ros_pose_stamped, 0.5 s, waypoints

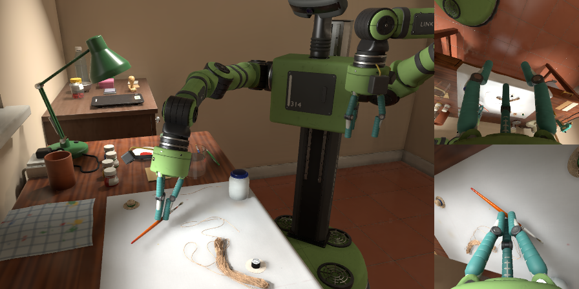R 733 -138 786, 40 2 -92, -42 -89 -20, 8. L 421 198 946, 0 0 -100, -6 100 0, 58. Camera 1219 288 1202, -80 -47 -37, -50 86 0
right_pose: {position: {x: 0.7327, y: -0.1384, z: 0.7858}, orientation: {x: -0.951, y: 0.231, z: -0.195, w: 0.056}}
right_gripper: {position: 0.0077}
left_pose: {position: {x: 0.4207, y: 0.1980, z: 0.9455}, orientation: {x: 0.030, y: -1.000, z: 0.001, w: 0.001}}
left_gripper: {position: 0.0579}

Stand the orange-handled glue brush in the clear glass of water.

right_pose: {position: {x: 0.6663, y: -0.1462, z: 0.7864}, orientation: {x: -0.975, y: -0.084, z: -0.168, w: 0.116}}
right_gripper: {position: 0.0080}
left_pose: {position: {x: 0.4205, y: 0.1976, z: 0.9457}, orientation: {x: 0.030, y: -1.000, z: 0.000, w: 0.001}}
